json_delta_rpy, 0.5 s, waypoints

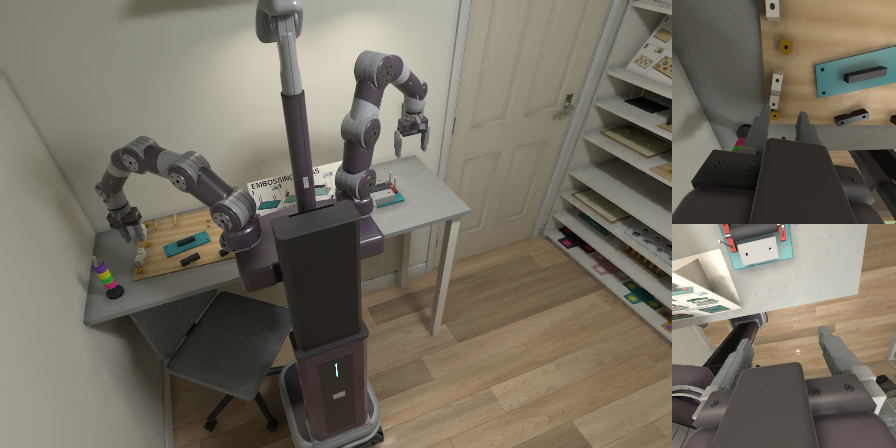R 231 -470 330, 0 0 -100, 0 -100 0, 94. L 394 556 128, 0 -1 -100, -22 -98 1, 39. Base. Camera -913 186 1094, 73 -23 -65, -34 -94 -5

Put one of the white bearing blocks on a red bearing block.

{"right": {"position": {"x": 0.0, "y": 0.3, "z": 0.1}}, "left": {"position": {"x": 5.1, "y": 16.0, "z": -55.3}, "rotation": {"roll": 0.6, "pitch": -0.3, "yaw": 0.0}}, "base": {"forward": 0.0, "left": 0.1, "turn_left": 0.0}}
